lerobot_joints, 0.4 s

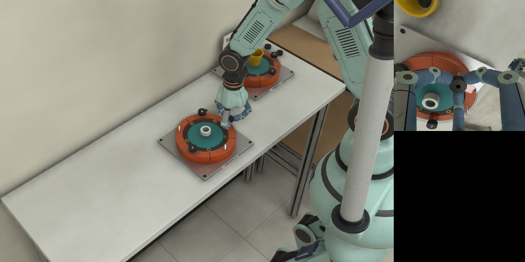R joints -10 20 127 -3 26 -155, 362 64 907, 0 0 -100, -97 23 0, 21, tips 0 -20 131, 16 7 132, -17 8 132. Torso joints 288. Base. Camera -186 945 1932, 42 -55 -72, -79 -61 1
{"j1.pos": -9.6, "j2.pos": 19.8, "j3.pos": 127.0, "j4.pos": -2.6, "j5.pos": 26.3, "j6.pos": -155.0, "grip.pos": 15, "thumb_x.pos": 0.0, "thumb_y.pos": -19.7, "thumb_z.pos": 131.2, "index_x.pos": 15.5, "index_y.pos": 6.9, "index_z.pos": 131.8, "middle_x.pos": -16.6, "middle_y.pos": 7.8, "middle_z.pos": 131.8, "t1.pos": 287.7, "forward.pos": 0.0, "left.pos": 0.0, "turn_left.pos": 0.0}

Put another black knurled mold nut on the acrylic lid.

{"j1.pos": -9.6, "j2.pos": 19.8, "j3.pos": 127.3, "j4.pos": -2.6, "j5.pos": 26.0, "j6.pos": -154.9, "grip.pos": 4, "thumb_x.pos": 0.0, "thumb_y.pos": -16.8, "thumb_z.pos": 129.5, "index_x.pos": 9.8, "index_y.pos": 4.4, "index_z.pos": 129.1, "middle_x.pos": -11.5, "middle_y.pos": 2.8, "middle_z.pos": 127.8, "t1.pos": 287.7, "forward.pos": 0.0, "left.pos": 0.2, "turn_left.pos": 0.0}
